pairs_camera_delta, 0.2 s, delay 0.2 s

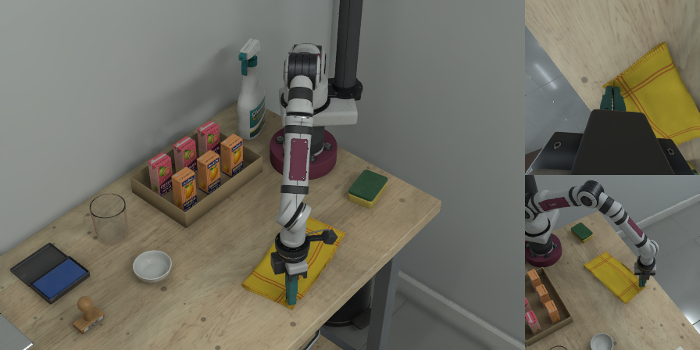R 60 257 1710, 1 75 66, -28 -64 72, 2. Camera 2245, 0 -75 -66

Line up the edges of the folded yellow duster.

position x=+0 y=-27 z=-24 grip=+26
